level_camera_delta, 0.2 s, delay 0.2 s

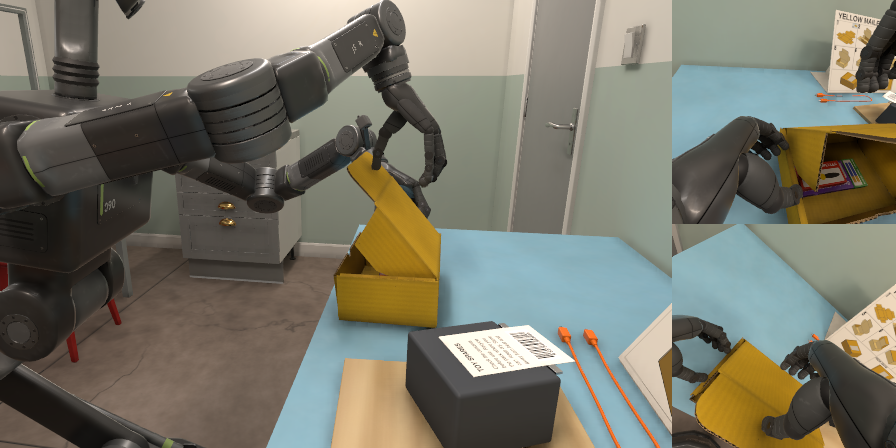R 109 139 775, -27 96 5, 95 28 -16, 67, tips 16 5 124, 21 87 126, 4 88 125, -12 88 121, -27 90 109. L 123 258 881, -13 71 -69, -99 -5 13, 49, tips 15 -15 124, 21 -79 125, 4 -79 125, -13 -80 122, -28 -82 110. Base. Camera 356, 0 29 96, 100 0 0

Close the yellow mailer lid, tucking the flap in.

R498501500500500500503t499498500i500503500m500503500r500503500l500502500 L499517493500502500501t500500500i500500500m500499500r500500500l500500500 B500500500
